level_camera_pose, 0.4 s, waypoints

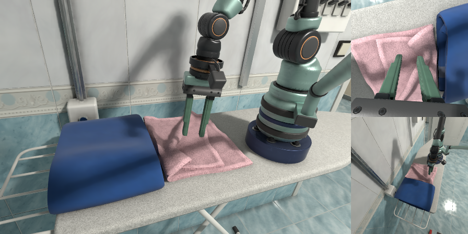R 57 261 423, -7 100 -3, -100 -7 -4, 29. Camera 1244, 2 47 88, 100 -5 0
R514565356493600497400493496029

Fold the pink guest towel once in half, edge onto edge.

R532576359516598508408512538029
